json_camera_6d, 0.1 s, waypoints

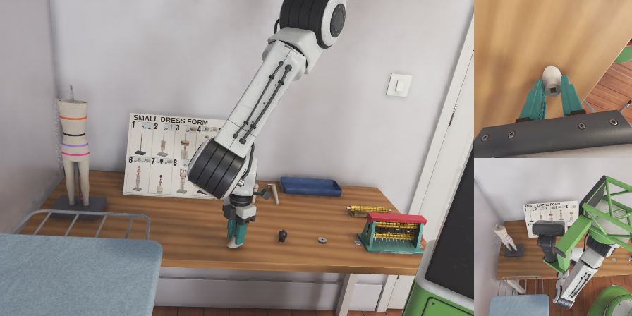R -4 238 1126, -11 92 38, 64 36 -68, 27. Base. Camera 683, 10 -92 -38
{"arm": {"position": [-0.004, 0.238, 1.126], "rotation": [0.765, -0.172, 0.620, 0.635, 0.359, -0.684], "gripper": 0.027}, "base": [0.000, 0.000, 0.000]}

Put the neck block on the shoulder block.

{"arm": {"position": [-0.005, 0.214, 1.117], "rotation": [0.765, -0.172, 0.621, 0.635, 0.359, -0.684], "gripper": 0.001}, "base": [0.000, 0.000, 0.000]}
